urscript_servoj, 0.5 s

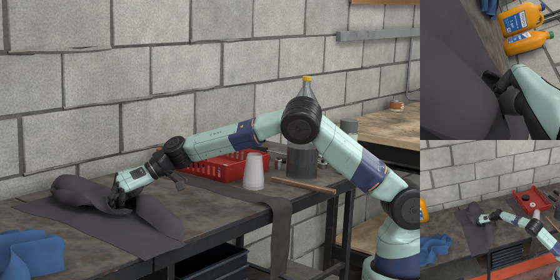R joints 2 53 -27 62 -98 -34 68, 818 -149 920, 45 -29 -85, 78 59 21, 0, tips -2 52 119, 19 36 119, 8 55 128, -10 43 56, -22 42 51. Camera 687 1647 1524, -7 -97 -22, -100 7 2
servoj([0.0271, 0.9263, -0.4658, 1.0751, -1.7102, -0.5876, 1.1933])
rq_move(255)
set_thumb([-0.002, 0.052, 0.119])
set_index([0.019, 0.036, 0.119])
set_middle([0.008, 0.055, 0.128])
set_ring([-0.010, 0.043, 0.056])
set_little([-0.022, 0.042, 0.051])

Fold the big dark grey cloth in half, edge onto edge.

servoj([0.0060, 0.7426, -0.4637, 1.2257, -1.6737, -0.5988, 1.1375])
set_thumb([0.020, 0.084, 0.101])
set_index([0.018, 0.030, 0.116])
set_middle([0.004, 0.030, 0.113])
set_ring([-0.010, 0.044, 0.055])
set_little([-0.021, 0.041, 0.051])
